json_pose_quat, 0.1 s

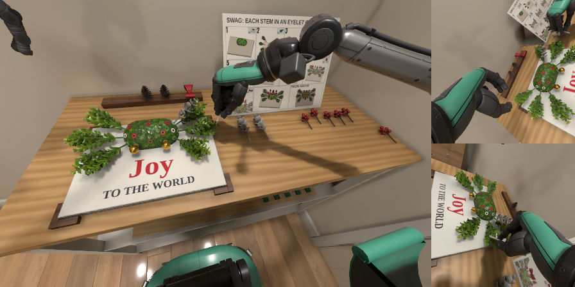R 480 -118 920, 2 17 -99, 60 78 15, 0, tips 16 37 124, 17 52 126, 7 44 67, -10 41 60, -22 40 55. L 519 233 1051, 7 -5 -100, -76 64 -9, 30, tips 15 -25 125, 24 -70 125, 7 -70 125, -10 -41 66, -22 -39 60. Base. Head -14 36. Camera 204 -21 1157, 59 -20 -78, -23 -97 7
{"right": {"position": [0.480, -0.118, 0.920], "rotation": [0.016, -0.318, -0.944, -0.083], "gripper": 0.000, "thumb": [0.016, 0.037, 0.124], "index": [0.017, 0.052, 0.126], "middle": [0.007, 0.044, 0.067], "ring": [-0.010, 0.041, 0.060], "little": [-0.022, 0.040, 0.055]}, "left": {"position": [0.519, 0.233, 1.051], "rotation": [0.022, -0.420, 0.906, -0.037], "gripper": 0.030, "thumb": [0.015, -0.025, 0.125], "index": [0.024, -0.070, 0.125], "middle": [0.007, -0.070, 0.125], "ring": [-0.010, -0.041, 0.066], "little": [-0.022, -0.039, 0.060]}, "base": [0.000, 0.000, 0.000], "head": [-0.246, 0.629]}

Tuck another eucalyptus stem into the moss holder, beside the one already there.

{"right": {"position": [0.480, -0.107, 0.919], "rotation": [-0.025, -0.388, -0.916, -0.096], "thumb": [0.017, 0.042, 0.123], "index": [0.018, 0.047, 0.124], "ring": [-0.010, 0.042, 0.060], "little": [-0.021, 0.040, 0.055]}, "left": {"little": [-0.021, -0.039, 0.060]}, "head": [-0.247, 0.629]}
